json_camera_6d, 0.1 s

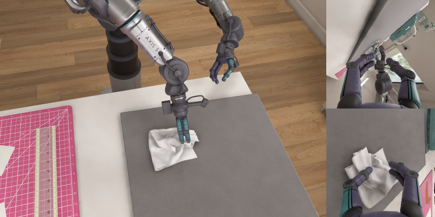R 55 69 695, 18 92 34, -6 36 -93, 27, tips 0 -20 96, 8 19 97, -8 19 97. L 163 -86 791, -29 91 -30, 64 -5 -77, 18, tips 0 15 96, 8 -14 97, -8 -14 97. Camera 1510, 3 -58 -82
{"right": {"position": [0.055, 0.069, 0.695], "rotation": [0.982, -0.150, -0.116, -0.055, 0.355, -0.933], "gripper": 0.027, "thumb": [0.000, -0.020, 0.096], "index": [0.008, 0.019, 0.097], "middle": [-0.008, 0.019, 0.097]}, "left": {"position": [0.163, -0.086, 0.791], "rotation": [0.712, 0.414, 0.567, 0.639, -0.047, -0.768], "gripper": 0.018, "thumb": [0.000, 0.015, 0.096], "index": [0.008, -0.014, 0.097], "middle": [-0.008, -0.014, 0.097]}}

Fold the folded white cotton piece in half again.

{"right": {"position": [0.055, 0.064, 0.688], "rotation": [0.972, -0.101, -0.210, -0.156, 0.389, -0.908], "gripper": 0.027, "thumb": [0.000, -0.020, 0.096], "index": [0.008, 0.018, 0.097], "middle": [-0.008, 0.019, 0.097]}, "left": {"position": [0.163, -0.086, 0.791], "rotation": [0.712, 0.413, 0.567, 0.639, -0.047, -0.768], "gripper": 0.018, "thumb": [0.000, 0.015, 0.097], "index": [0.008, -0.014, 0.097], "middle": [-0.008, -0.014, 0.097]}}
